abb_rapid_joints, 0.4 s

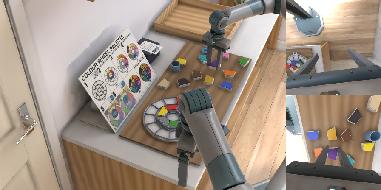R joints 74 63 -79 116 -98 90 -21, 521 -361 75, 0 0 -100, 96 -29 0, 41. L joints 117 78 -85 122 -68 113 -132, 404 446 334, 0 0 -100, 0 100 0, 128. Torso joints 659. Base. Camera 236 1160 1302, 29 -67 -68, -93 -38 -3
T_ROB_R: MoveAbsJ [73.7,63.1,-78.8,116.0,-98.2,89.9,-20.9], vmax, fine, tool0;
T_ROB_R: g_MoveTo 40.5;
T_ROB_L: MoveAbsJ [117.1,78.3,-85.5,121.6,-67.8,113.0,-131.9], vmax, fine, tool0;
T_ROB_L: g_MoveTo 128.0;
Set_torso [659.1];
Set_base [0.0,0.0,0.0];

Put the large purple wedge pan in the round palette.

T_ROB_R: MoveAbsJ [74.7,52.2,-78.9,119.2,-98.9,93.6,37.3], vmax, fine, tool0;
T_ROB_R: g_MoveTo 31.5;
T_ROB_L: MoveAbsJ [117.3,78.3,-85.4,121.5,-67.7,113.1,-131.8], vmax, fine, tool0;
Set_torso [658.0];
